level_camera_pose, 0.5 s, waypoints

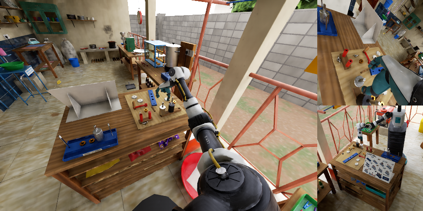R 46 427 640, -1 100 -1, -89 0 46, 62, tips 15 8 124, 23 85 126, 6 85 125, -10 40 66, -21 39 60. Base. Head -40 36. Camera 1432, 2 62 79, 100 -3 0
R512607410499600499411500546062t500500500i500500500m500500500r500500500l500500500 B500500500 E500500

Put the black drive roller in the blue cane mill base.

R531608422500600500417500556062i500501500l501500499 B500500499 E502500
